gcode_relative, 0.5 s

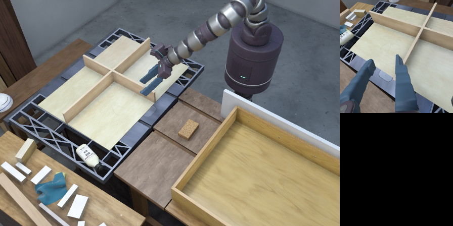R 613 -325 156, 43 -54 -72, -78 -63 1, 73. Camera 1576 565 1502, -51 -38 -78, -60 80 0

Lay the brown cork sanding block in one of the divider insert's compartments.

G91 G1 X9.3 Y88.7 Z-1.2 A1.8 B1.4 C17.2 S82.0
